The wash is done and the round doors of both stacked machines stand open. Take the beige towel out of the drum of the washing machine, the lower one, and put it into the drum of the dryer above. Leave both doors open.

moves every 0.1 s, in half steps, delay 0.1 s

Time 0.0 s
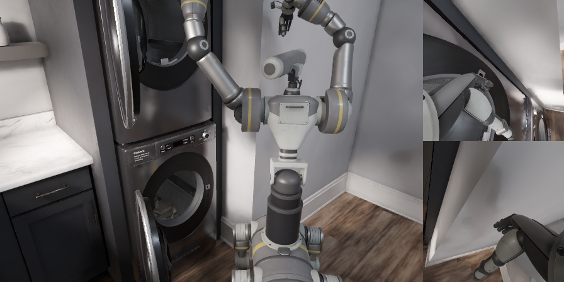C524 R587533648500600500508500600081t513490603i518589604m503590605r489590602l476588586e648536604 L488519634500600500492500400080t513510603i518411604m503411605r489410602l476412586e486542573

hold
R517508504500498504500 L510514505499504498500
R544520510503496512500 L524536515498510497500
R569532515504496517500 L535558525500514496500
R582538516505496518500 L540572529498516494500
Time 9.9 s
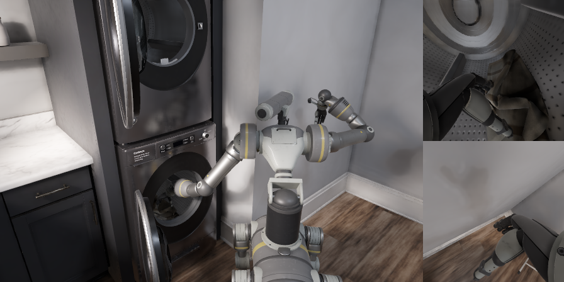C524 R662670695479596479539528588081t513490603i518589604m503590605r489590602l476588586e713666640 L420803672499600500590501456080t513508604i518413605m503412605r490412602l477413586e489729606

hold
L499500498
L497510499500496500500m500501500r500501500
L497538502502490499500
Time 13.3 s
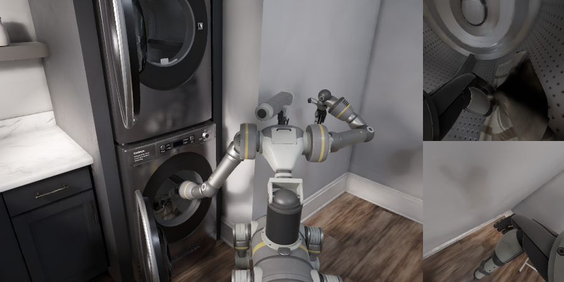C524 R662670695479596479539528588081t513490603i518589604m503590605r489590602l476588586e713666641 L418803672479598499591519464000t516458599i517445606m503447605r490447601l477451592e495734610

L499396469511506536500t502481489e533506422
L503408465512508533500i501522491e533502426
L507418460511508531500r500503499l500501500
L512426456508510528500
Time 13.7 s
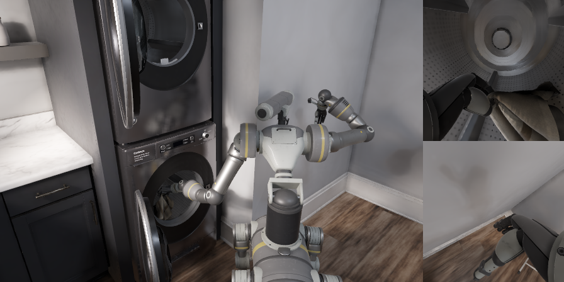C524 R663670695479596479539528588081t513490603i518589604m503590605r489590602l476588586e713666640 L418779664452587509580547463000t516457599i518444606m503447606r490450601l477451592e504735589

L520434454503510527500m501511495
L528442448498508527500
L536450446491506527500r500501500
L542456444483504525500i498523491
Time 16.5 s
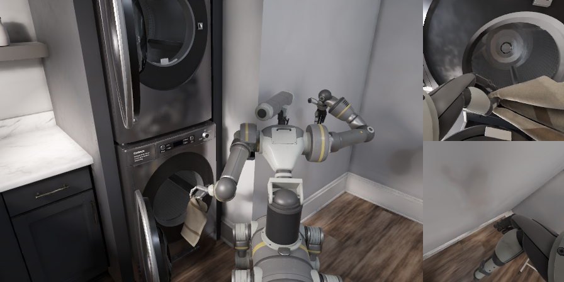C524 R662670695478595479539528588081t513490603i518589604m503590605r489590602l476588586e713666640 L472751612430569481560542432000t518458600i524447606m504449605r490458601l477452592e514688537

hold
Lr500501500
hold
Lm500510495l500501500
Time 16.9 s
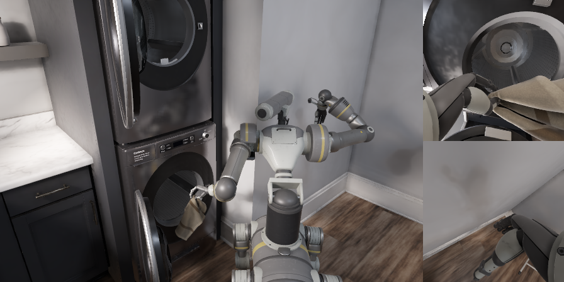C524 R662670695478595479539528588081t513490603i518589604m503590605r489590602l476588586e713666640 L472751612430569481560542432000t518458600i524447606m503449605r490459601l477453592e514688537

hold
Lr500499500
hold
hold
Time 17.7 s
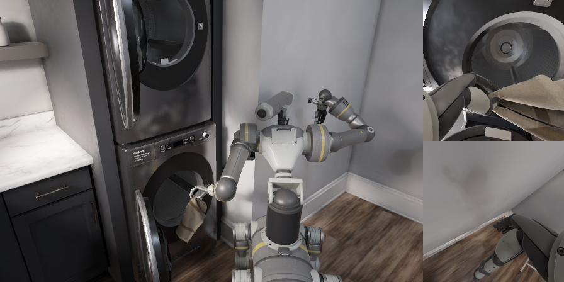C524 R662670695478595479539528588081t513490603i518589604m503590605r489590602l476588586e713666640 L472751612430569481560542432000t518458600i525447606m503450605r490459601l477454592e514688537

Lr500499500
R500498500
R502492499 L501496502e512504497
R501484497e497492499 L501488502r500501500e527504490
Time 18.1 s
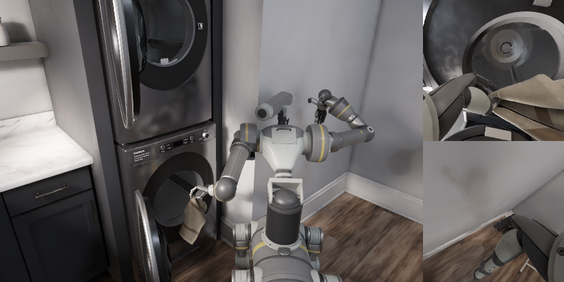C524 R662670695478595479539528588081t513490603i518589604m503590605r489590602l476588586e713666640 L472751612430569481560542432000t518458600i525447606m503450605r490458601l477454592e514688537

R501476497502500499500e494486499 L501480502502500499500e533502488
R499472498e493478497 L500474500e532498487
R499466498e493468493 L498468501r500499500e527496487
R499460498e492460488 L501462502501502502500r500498501e526494485
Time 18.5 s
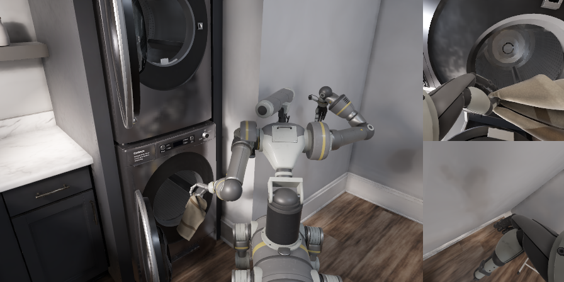C524 R662664695479596480539527588081t513490603i518589604m503590605r489590602l476588586e712663640 L472746612430569481560543433000t518458600i525447606m503450605r490459601l477454592e520688534

R499452498503500501500e491454487 L500456500e526494485
R499446498e490452488 L500450500502500499500r500501500e524492485
R501444497e488448489 L500446500r500501500e522490486
R501446497e489448486 L500448500e520492487
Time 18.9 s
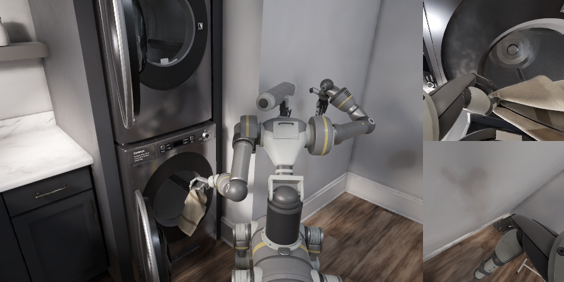C524 R662652694478596481539526588081t513490603i518589604m503590605r489590602l476588586e710653638 L472735613430569482560544433000t518458600i525447606m503450605r490458601l477454592e526687531

R501450497502500499500e489448483 L500454500501500502500r500499500e514494489
R500456500e490450480 L500458500r500498500e511496491
R500458500e490450480 L500458500e511496491
R499460498e490454480 L500460500r500501500e510496493
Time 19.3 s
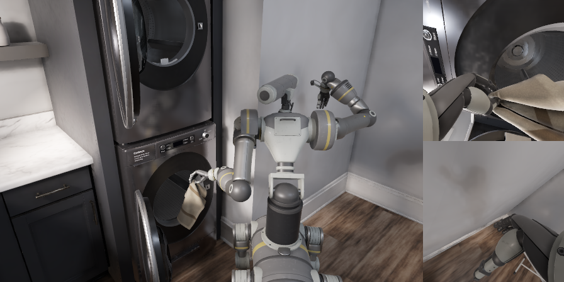C524 R662641694479596482539525588081t513490603i518589604m503590605r489590602l476588586e708641634 L472725613430569483560544433000t518458600i525447606m503450605r490457601l477454592e529685528

R499460498e488454482 L500460500r500502499e508494495
R500460500e487452480 L500460500e508494495
R500458500e486450478 L501458497e508492495
R500456500e486448478 L501456497e509492496
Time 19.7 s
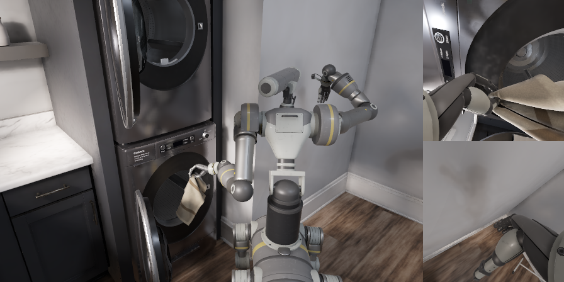C524 R662632693479596482539525588081t513490603i518589604m503590605r489590602l476588586e705630630 L472716613430569483560544433000t518458600i525447606m503450605r490459600l477454592e531684527

R499458498e486448478 L500458500e508492497
R500460500e486450478 L500460500e506490498
R500458500e484450479 L500458500e507488500
R500456500e483446480 L500454500e510488501
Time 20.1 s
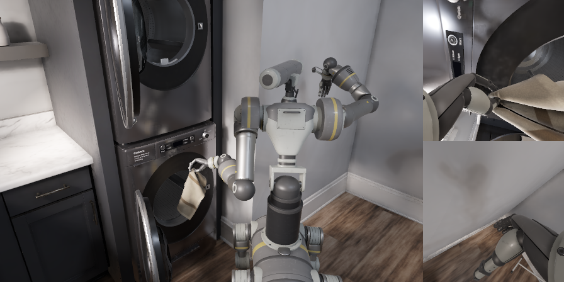C524 R662621693479596482539525588081t513490603i518589604m503590605r489590602l476588586e700616625 L472706612430569483560544433000t518458600i525447606m503450605r490459600l477454592e534682526

R500458500e484448479 L500456500e508486502
R500462500e484450482 L500460500e508484502
R501464502e484452482 L500460500e508482502
R499460503e482448483 L500456500e508480502
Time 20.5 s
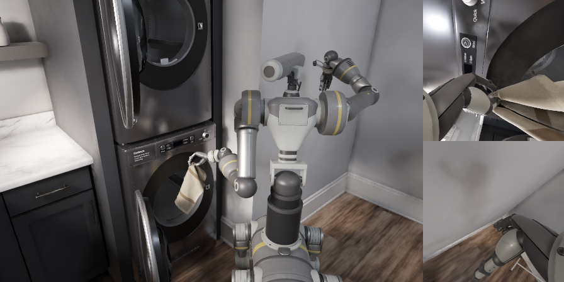C524 R662614693479596482539525588081t513490603i518589604m503590605r489590602l476588586e698607622 L472697612430569483560544433000t518458600i525447606m503450605r490459600l477454592e535679527

R500460500e483448485 L499458498e508478502
R500464500e483452485 L499462498e508476502
R501464502498500501500e482450488 L500460500e509474503
R500460504e481448489 L500456500497500499500e509474506
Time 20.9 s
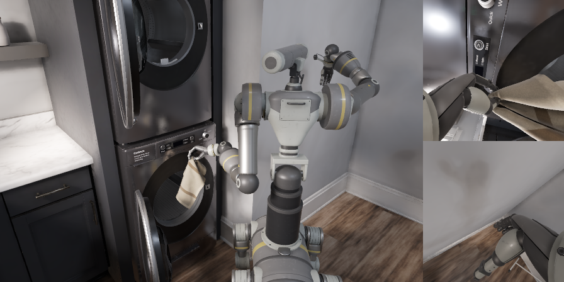C524 R662605693479596482539526588081t513490603i518589604m503590605r489590602l476588586e694596618 L472688612430569483560544433000t518458600i525447606m503450605r490459600l477454592e537675527

R499460503e482448490 L502456499e508472505
R500464500e485452488 L500460500e509470503
R501462502e485450491 L500460500e510468505
R502462503500500500500e484450494 L500460500e509466503
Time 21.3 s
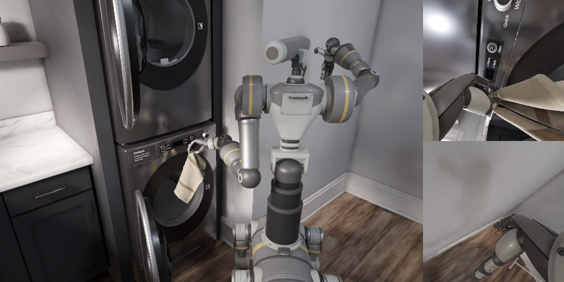C524 R662597694478596481539526588081t513490603i518589604m503590605r489590602l476588586e690585616 L472679612430569482560543433000t518458600i525447606m503450605r490459600l477454592e539668529

R499466503e486452493 L500460500e509464503
R499466503e487452494 L500460500498500501500e511464502
R501462502500500500500e488452496 L502460499e512462504
R501462502e489452498 L502460499e512462504
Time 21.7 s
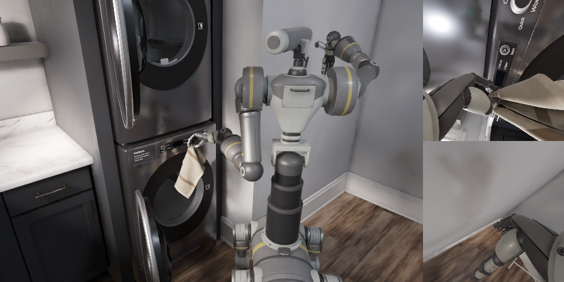C524 R663589695478596481539527588081t513490603i518589604m503590605r489590602l476588586e687574614 L472670612430569481560543433000t518458600i525447606m503450605r490459600l477454592e541661529

R499464503497500499500e490454499 L500460500e512462504
R499466503e493458500 L500462500e512462504
R499464503e496458498 L500462500497500499500e513462506
R501464502e501460497 L500462500e516460506
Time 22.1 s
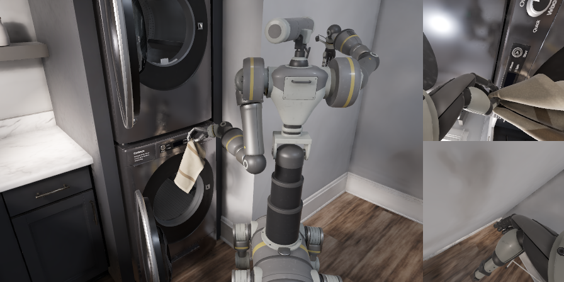C524 R662581695479595479539528588081t513490603i518589604m503590605r489590602l476588586e685564613 L472662612430569481560543433000t518458600i525447606m503450605r490459600l477454592e544652530

R500468500e503462498 L500468500e515458505
R500476500e506468498 L500476500e514462503
R500482500e504478500 L500480500e515474505
R500488500e503486501 L500486500e516486506
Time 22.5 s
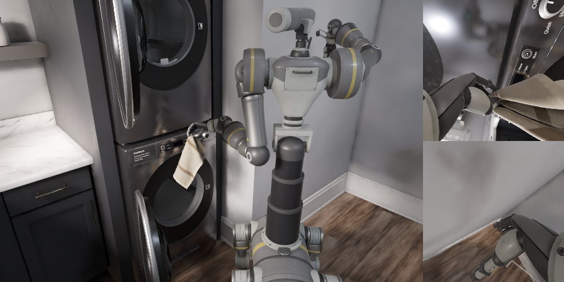C524 R662575695479595479539528588081t513490603i518589604m503590605r489590602l476588586e685556613 L472655612430569480560542432000t518458600i525447606m503450605r490459600l477454592e547644532

R500492500 Le513496506
hold
L500498500
hold
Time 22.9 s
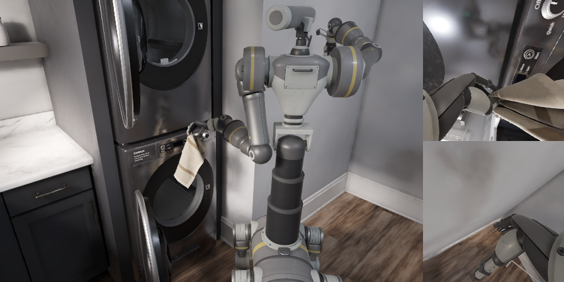C524 R662573695479595479539528588081t513490603i518589604m503590605r489590602l476588586e685554613 L472654612430569480560542432000t518458600i525447606m503450605r490459600l477454592e550642533

hold
hold
L500498500
hold
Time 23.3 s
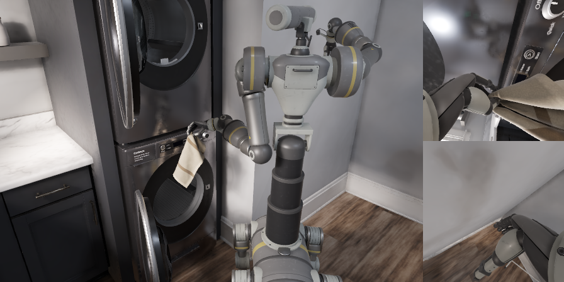C524 R662573695479595479539528588081t513490603i518589604m503590605r489590602l476588586e685554613 L472654612430569480560542432000t518458600i525447606m503450605r490459600l477454592e550642533

hold
hold
hold
hold
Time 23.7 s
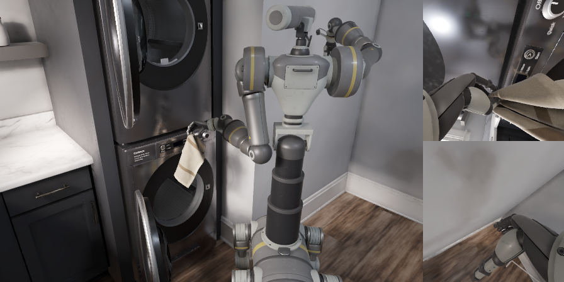C524 R662573695479595479539528588081t513490603i518589604m503590605r489590602l476588586e685554613 L472654612430569480560542432000t518458600i525447606m503450605r490459600l477454592e550642533

hold
hold
hold
hold
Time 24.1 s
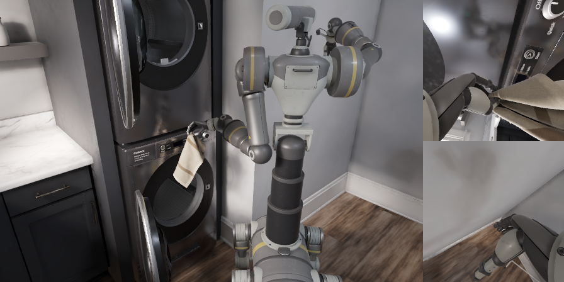C524 R662573695479595479539528588081t513490603i518589604m503590605r489590602l476588586e685554613 L472654612430569480560542432000t518458600i525447606m503450605r490459600l477454592e550642533

L477466498499508498500e437500476
L457430499498516497500e370496460
L456412505500516496500e347486470
L470408512503510498500e354480492
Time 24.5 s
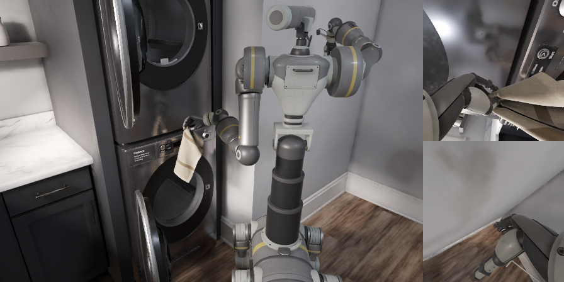C524 R662573695479595479539528588081t513490603i518589604m503590605r489590602l476588586e685554613 L466644612430570485556541428000t518458600i525447606m503451605r490459600l477454592e536642529

L494404523507502500500e379484523
L513402532511492502500e430500562
L531406537516482506500e485520598
L548414541518476510500e515528619
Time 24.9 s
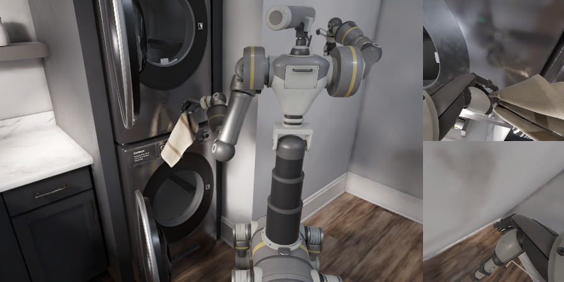C524 R662573695479595479539528588081t513490603i518589604m503590605r489590602l476588586e685554613 L466623617429570489556546432000t518458600i525447606m503451605r490459600l477454592e511639533

R503502501 L559416543521474510500e527524630
L560416542522472512500e532512634
L548416538521476510500t500479487e526498629
L533412533519482507500e529488619
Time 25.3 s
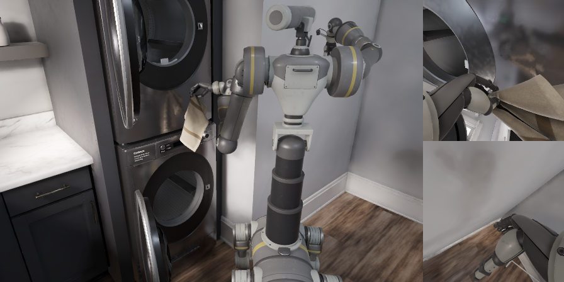C524 R663573695479595479539528588081t513490603i518589604m503590605r489590602l476588586e685554613 L478605626426566485564560452000t517458600i525447606m502450605r490459600l477454592e516644561

L510406527517490504500e519478611
L494400520516496502500e501466604
L479396516513502501500e497458602
L471396514512506500500e508450604
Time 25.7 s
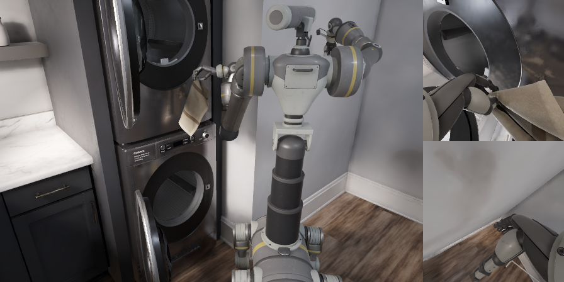C524 R663573695479595479539528588081t513490603i518589604m503590605r489590602l476588586e685554613 L479584632426566489565567465000t517458600i525447606m502450605r490459600l477454592e519639586

L473396510513508499500e501440602
L476394506513508499500e494430597
L479394501513506501500e510422593
L483396499513506501500e510416586
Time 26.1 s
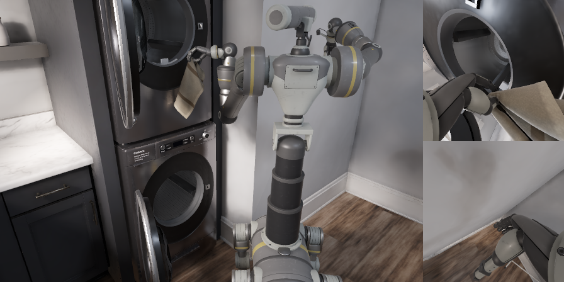C524 R663573695479595479539528588081t513490603i518589604m503590605r489590602l476588586e685554613 L473561634426568499564569468000t517458600i525447606m502450605r490459600l477454592e520625609

L483398496514508500500
L480398494516508502500
L473402491514510503500
L465404490514512503500
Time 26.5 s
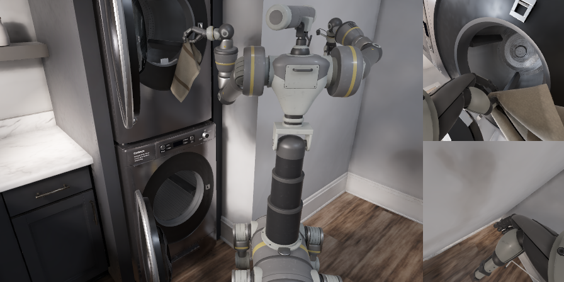C524 R663573695479595479539528588081t513490603i518589604m503590605r489590602l476588586e685554613 L469538634426567510562573472000t517457600i525447606m502450605r490459600l477454592e519606626

L453406494512514500500e464400533
L443412501511516498500
L427426512508518495500
L416440525505518490500
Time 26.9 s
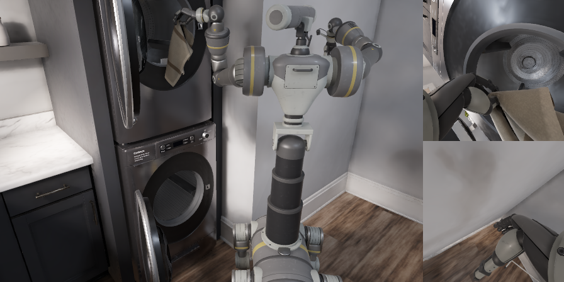C524 R663573695479595479539528588081t513490603i518589604m503590605r489590602l476588586e685554613 L456517634430567525560574470000t517457600i525447606m502450605r490459600l477454592e511579634

L412466545500516486500
L410492560496514483500
L413516568494512483500
L419532569494510483500
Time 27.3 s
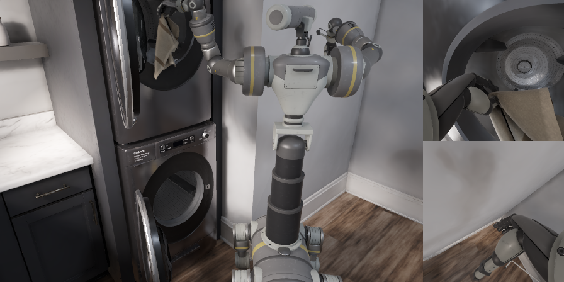C524 R663573695479595479539528588081t513490603i518589604m503590605r489590602l476588586e685554613 L439513644441574530565567463000t517458600i525447606m502450605r490459600l477454592e506569634

L427546568491508482500
L435556568490508480500
L439564568489506479500e466498484
L444570565488506477500r500501500
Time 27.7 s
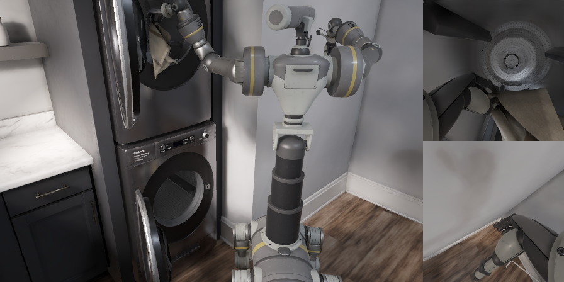C524 R663573695479595479539528588081t513490603i518589604m503590605r489590602l476588586e685554613 L424524659455584528571553454000t517458600i525447606m503451605r490459600l477454592e501566632

L448576560486506478500
L453578559486506478500
L459582558486506478500r500499501
L464582552489506479500
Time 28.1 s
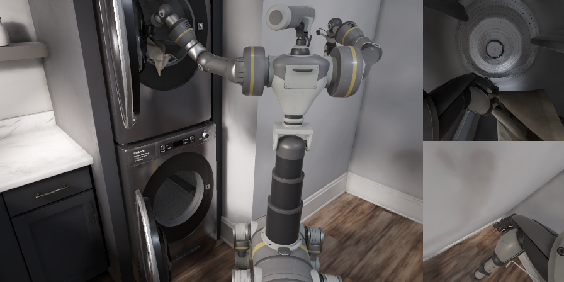C524 R663573695479595479539528588081t513490603i518589604m503590605r489590602l476588586e685554613 L413541673471594520577535446000t517458601i525447606m503451604r490460600l477454592e494564628

L472576545490506480500
L476568537491504482500r500499500
L484554527493504485500r500499500
L490542518494504487500t500478486
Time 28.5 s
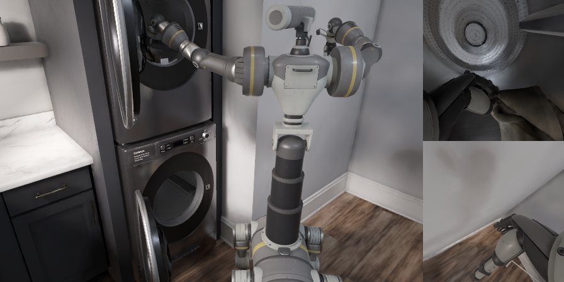C524 R662573695479595479539528588081t513490603i518589604m503590605r489590602l476588586e685554613 L408557681486598513579519441000t517459601i525448606m503451604r490459601l477454592e488559624

L495524510496502493500r500501500
hold
hold
Lr500499500
